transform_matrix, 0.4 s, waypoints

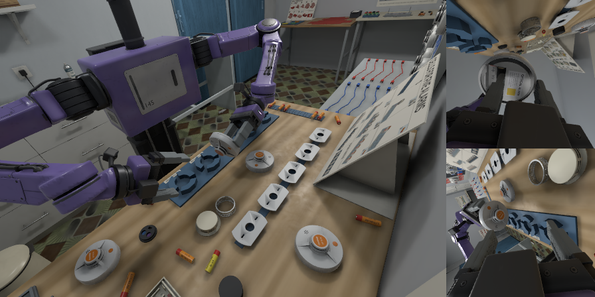R 417 -175 137, 3 82 -56, -8 -56 -82, 90. L 436 6 138, 12 -94 -33, 91 -3 42, 53. Base. Camera 770 -317 485, -59 51 -62, 72 68 -13
right matrix: 0.996 -0.081 0.033 0.417 -0.073 -0.561 0.825 -0.175 -0.049 -0.824 -0.564 0.137; gripper: 0.090
left matrix: 0.403 0.907 0.120 0.436 0.345 -0.030 -0.938 0.006 -0.848 0.419 -0.325 0.138; gripper: 0.053
base: 0.000 0.000 0.000

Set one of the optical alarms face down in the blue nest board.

right matrix: 0.977 -0.208 0.051 0.393 -0.209 -0.876 0.435 -0.285 -0.046 -0.436 -0.899 0.122
left matrix: 0.208 0.968 0.143 0.406 0.765 -0.069 -0.640 -0.002 -0.609 0.243 -0.755 0.128; gripper: 0.044
